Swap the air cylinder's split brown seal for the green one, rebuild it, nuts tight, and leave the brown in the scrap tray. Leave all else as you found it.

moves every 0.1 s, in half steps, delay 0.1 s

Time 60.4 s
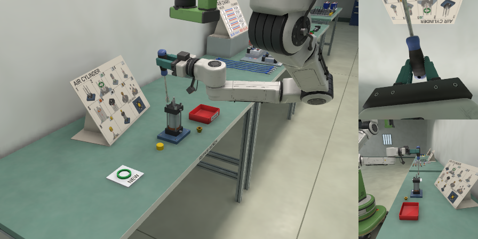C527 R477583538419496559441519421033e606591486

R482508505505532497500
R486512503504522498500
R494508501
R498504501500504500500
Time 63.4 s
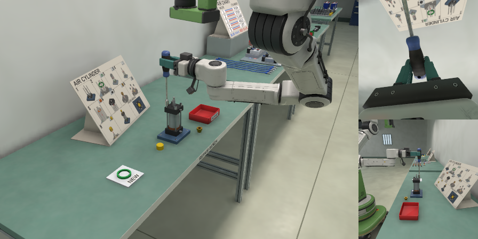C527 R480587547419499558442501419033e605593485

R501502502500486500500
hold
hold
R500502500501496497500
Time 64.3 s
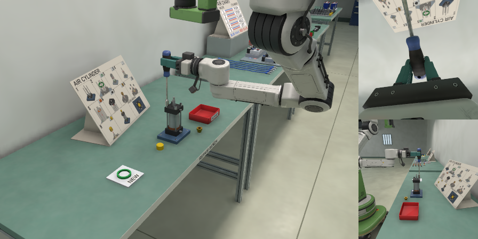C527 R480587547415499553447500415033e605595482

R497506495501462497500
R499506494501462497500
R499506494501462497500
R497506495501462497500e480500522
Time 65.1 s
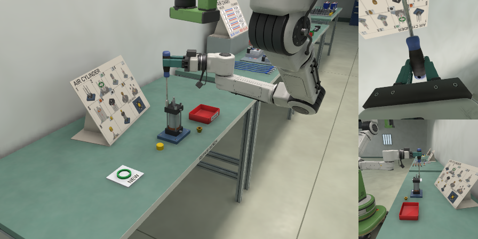C527 R480587546400499506494500400033e598598485

R500500496502464499500
R500500496501464497500
R500498496501466497500
R500498496501466497500
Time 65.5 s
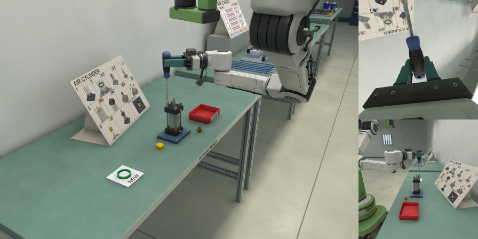C527 R480587545402499479521500402033e593592495

R503498496502466499500
R503498496500468500500
R502498499500488500500
R500498500502508499500
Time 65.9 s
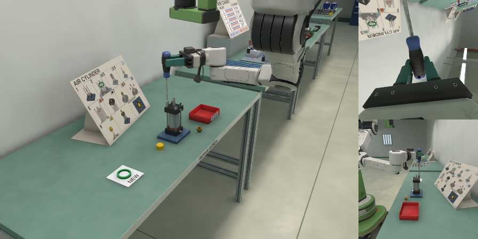C527 R480587544410499457543500410033e586585505

R501498502500512500500
hold
hold
hold
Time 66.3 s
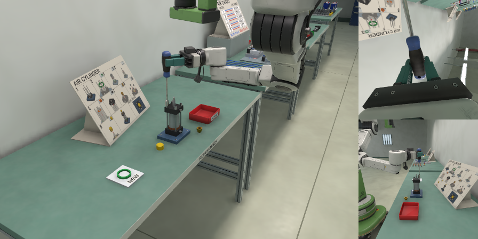C527 R480587544408499460540500408033e587586504

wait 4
R500494500
R499488498
R500482500
R500484500
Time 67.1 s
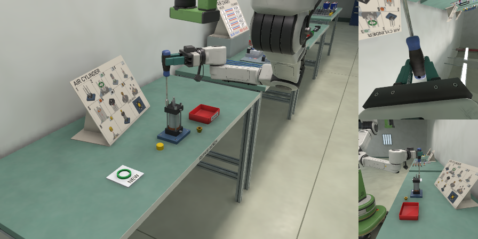C527 R480586544408500460540500408033e587585504

R500484500
R502486499500502500500
R504486500501510502500
R505488502504522503500
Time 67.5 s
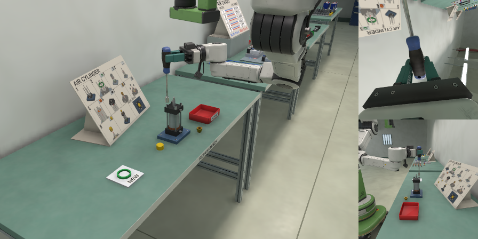C527 R480583544408500461539500408033e588584504

R504492500506530503500
R506498499506536503500
R506500499505538502500
R505500502505538502500
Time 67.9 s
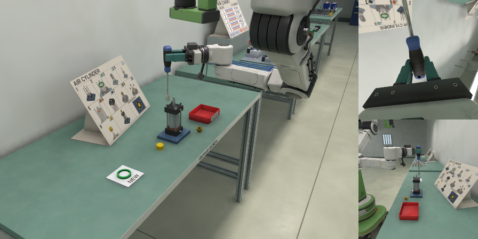C527 R481582544401499483517505402033e595590496

R504500503505538502500
R503500501508538502500
R502500499507536501500
R500502500507536501500
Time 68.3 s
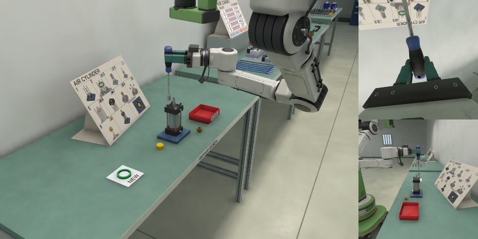C527 R482582545401498511489510401033e600596485

R496502502506538499500
R496502502506538499500
R496500505506536499500
R496500505506536499500
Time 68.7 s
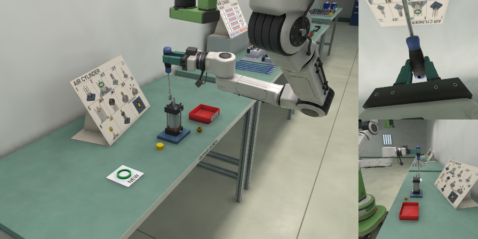C527 R481582545407498537463514408033e604598479

R493500504506536499500
R493500504506536499500
R492502506506536499500e490454558
R493504508505536497500
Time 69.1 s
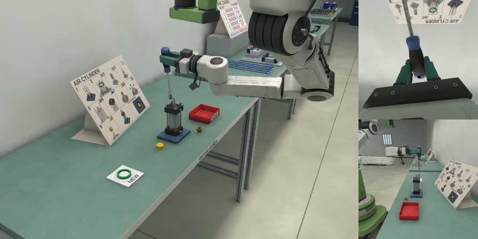C527 R479583546421496561439519423033e606586490

R495508507504530498500
R497512506503522496500
R497508504
R498502501500504500500
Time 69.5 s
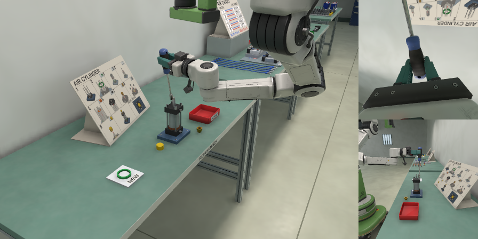C527 R479585547432496573428522434033e602587493

hold
hold
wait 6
R501504502502500499500
R503508501
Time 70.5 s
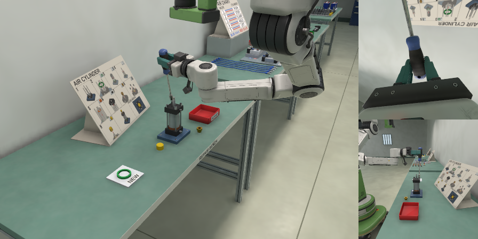C527 R478585547432496573428522434033e601588493

R503510501
R503506501500502500500
R502504504
R503500505
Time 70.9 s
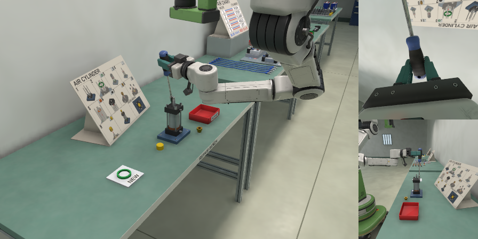C527 R479587548432496574428523435033e601589492

R506500506
R508498507
R511498512496498502500e511490499
R516498517494496506500e517486498
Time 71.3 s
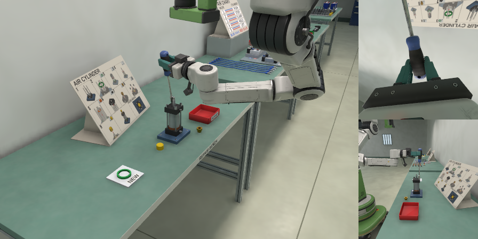C527 R480587549432496574427521434033e601589492

R520496521490492507500e521488493
R519498524490490507500
R519500524489486506500
R515500519491484505500
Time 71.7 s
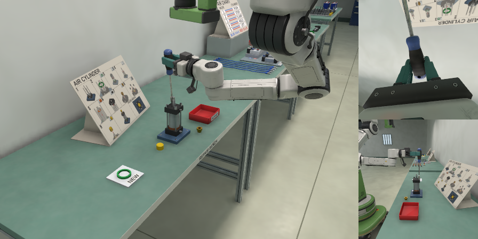C527 R483586552429498570430510429033e605588490

R511500517493482504500
R508500511495480503500
R506502508496478502500
R503504505498478501500
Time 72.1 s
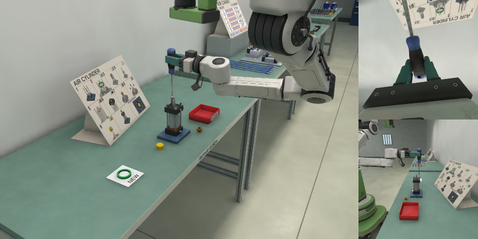C527 R485586556419499558442501419033e606593483

R501504502
R500504500501492497500
R500504500
hold
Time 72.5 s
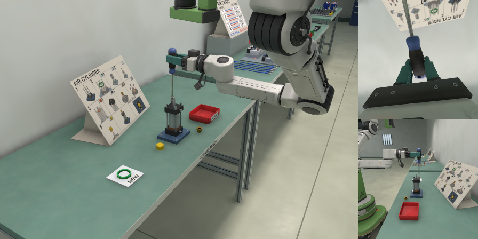C527 R485586556415499553447499415033e604597480

hold
R499506498503482496500
R498506496503468496500
R498508496501462497500e464530492
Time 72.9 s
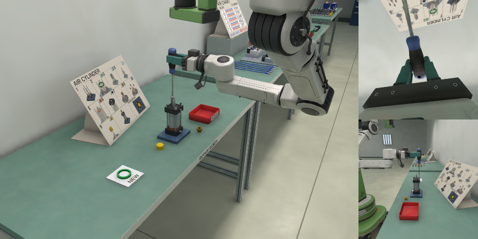C527 R485586556413499549451499413033e603598479

R498508496503462496500
R498508496503460496500
R498508496503460496500
R498508496503462496500
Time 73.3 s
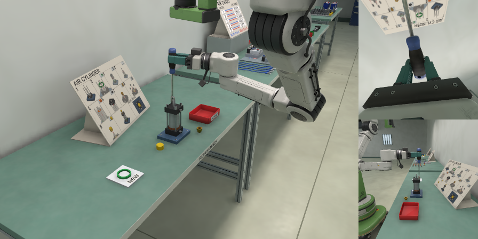C527 R485586555402499522478499402032e596601482

R498508496503464496500
R498508496503464496500
R500500496502464499500
R503500496502464499500
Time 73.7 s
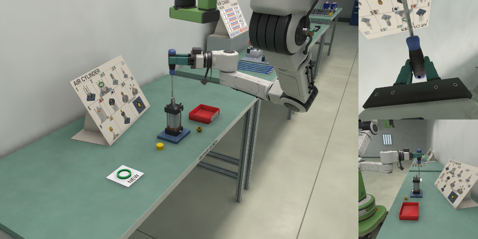C527 R485587555400499499501500400032e594597490

R501500497502466499500
R501500497501466497500
R500498496503466496500
R502498495504464498500
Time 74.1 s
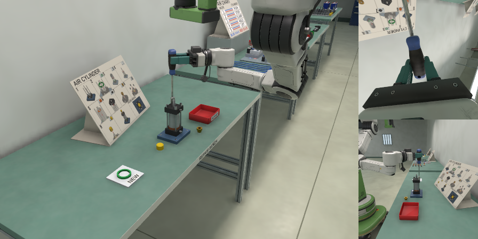C527 R485587554404499471529500404032e586588503

R503498496502468499500
R502498499502488499500
R501498502502508499500
R501498502502512499500
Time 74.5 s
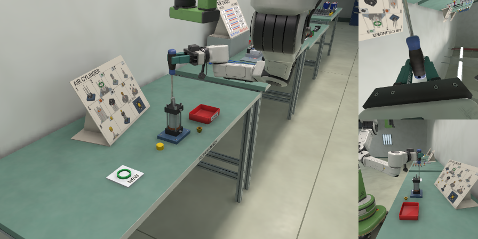C527 R485587553411499455545500411032e581583508

hold
hold
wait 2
R500498500
R500492500
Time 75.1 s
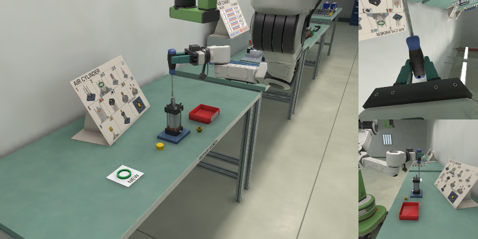C527 R485587554408499460540500408032e583585506

R503488501
R503484501
R500482500
R500470500504500498500
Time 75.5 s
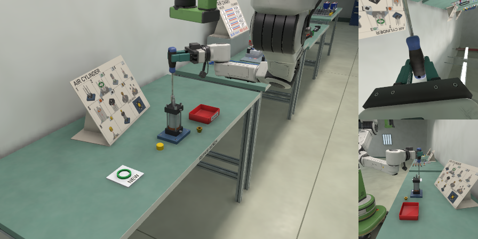C527 R485585554408499460540500408032e583584506

R498460496506498499500
R492458481521492498500
R480468463537484496500
R466498441542476494500
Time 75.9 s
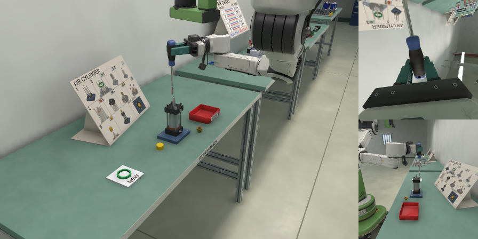C527 R484577551410506457543510410032e585580508

R458530425538468491500
R454554414536466490500
R457564412533466489500
R460570412529464491500
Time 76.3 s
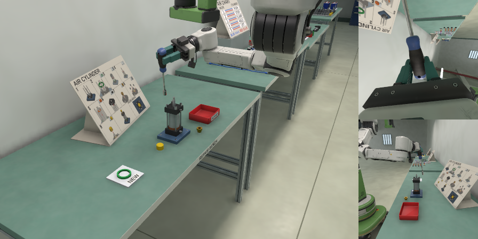C527 R474586533424527441565531430032e581576512

R463572413529462491500
R465572412528460489500
R467570413528458489500
R470572414529456491500
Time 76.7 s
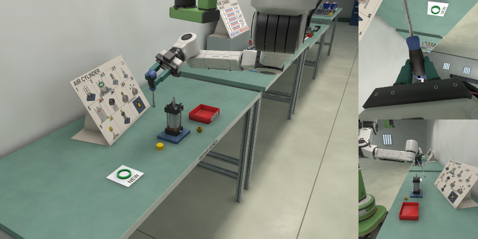C527 R468599517442542430581537455032e574576515

R473572415531454490500
R474572414532452492500
R476570413530450493500
R477570415531448495500
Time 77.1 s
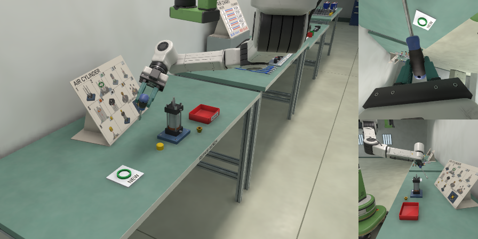C527 R462615499470561426593537493032e561573518

R476568417532448496500
R475568416531448499500
R474566414531448504500
R473564415532450508500
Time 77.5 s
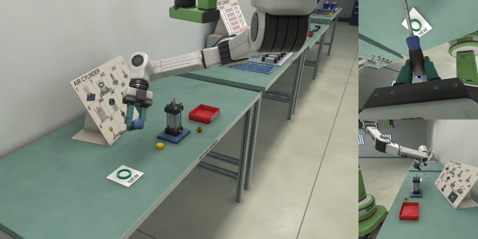C527 R456631479501579438586532541032e537570518

R469560417532452513500
R465558417534454516500
R462556416534454518500e410496467
R458556418536456521500
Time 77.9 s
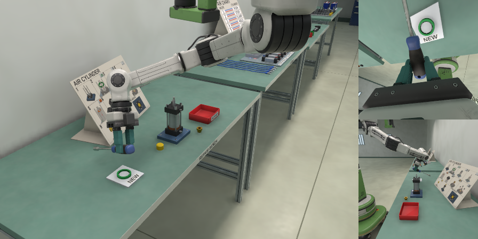C527 R451643463510590457566527571032e523569515

R459560422539458522500
R462570434540460520500
R470578448540464515500
R482576471530474509500
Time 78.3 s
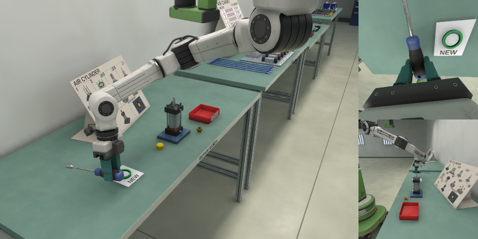C527 R442659447505599490535508593032e498568501

R492564489518486504500
R498548501509494500500
R500530500
R502514499
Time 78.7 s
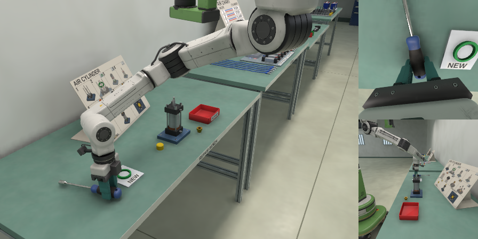C527 R441669446505600499528500596032e494571495

hold
hold
R501502502500502500521
hold
hold
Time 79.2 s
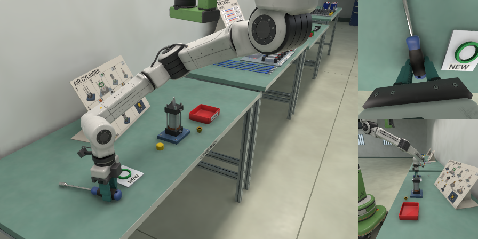C527 R441670446504600499529500596032e493572494

hold
hold
R500498500
hold
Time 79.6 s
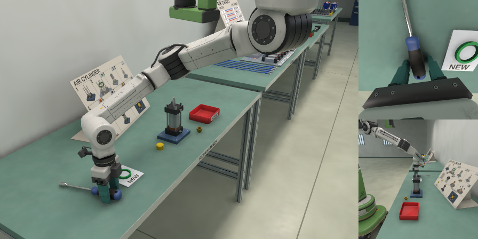C527 R441671446504600499529500596053e494572494

hold
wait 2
R500476500
R500450500
R504418507501504502500
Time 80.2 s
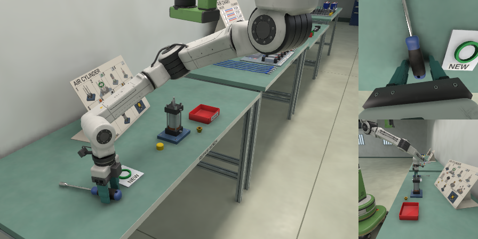C527 R441669446504600499529500596053e493571495

R509400518500510500461
R523404542500526500500
R537422564500542500500
R547442584500554500500
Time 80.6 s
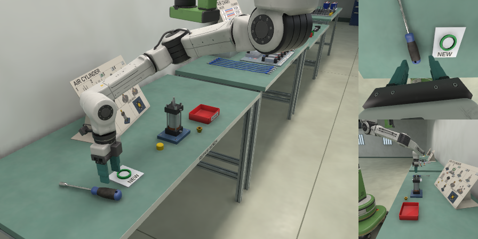C527 R443651450503600499537500593053e497560503

R552456593500560500500
R555464598500562500500e598482556
R555464598500562500500e599482549
R555464598502560499500e597480541
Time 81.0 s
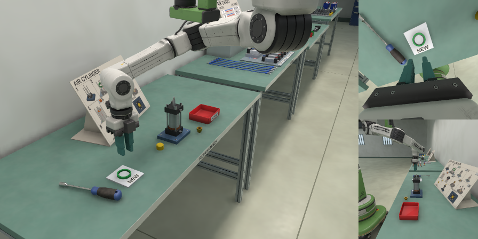C527 R453640469502600498572500570019e515554516

R554464596502560499500
R553464599502562499500
R555464598500562500500
R554464596500562500500
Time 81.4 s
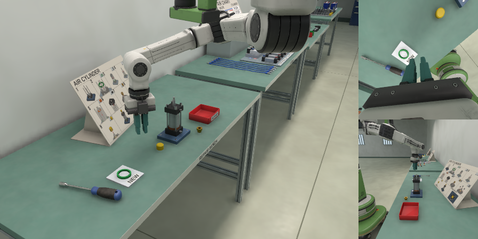C527 R464633489501600498595500532014e535550524

R554464596502562499500
R553464599502562499500
R553462599502560499500
R555462598502560499500
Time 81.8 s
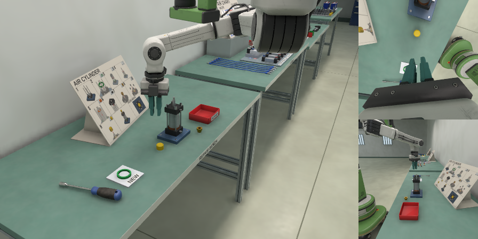C527 R475625510500600498599500487014e554545527

R555464598502562499500
R555464598502562499500
R554466596502560499500
R552478593500558500500
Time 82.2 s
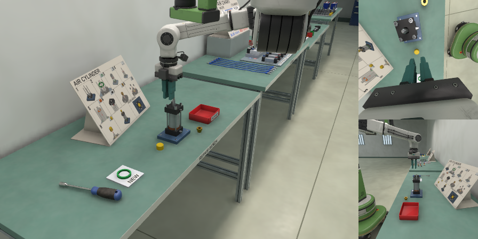C527 R486618530500600499584500445014e567540526

R548500586500554500500
R532536560502538499500
R518568534502522499500
R507578512
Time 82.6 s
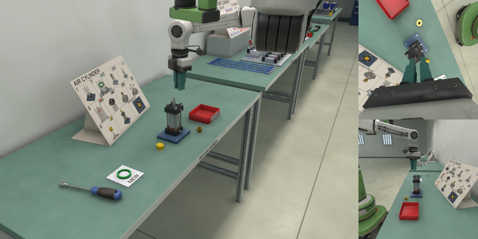C527 R496618548500600500558500419014e573540525

R502568504
R499554498
R500542500500500500485
R502522499
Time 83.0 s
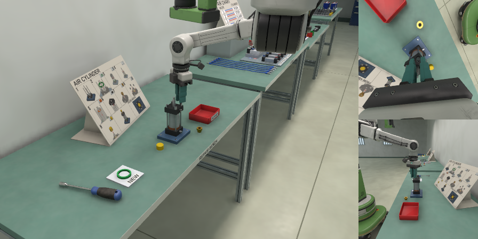C527 R497632549500600500555500417014e571548524

hold
R500500500
hold
hold
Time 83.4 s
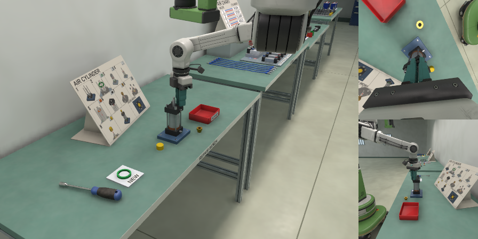C527 R497635549500600499555500416009e571550524

hold
hold
R500498500502454499500
R500498500500408500500
R500498500500388500500
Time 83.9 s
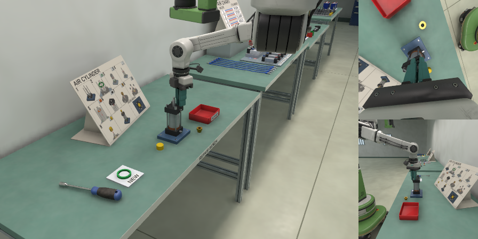C527 R497635549500600500572500430009e571550524

R500498500500388500500
R500498500500386500500
R500498500500386500500
R500498500500386500500
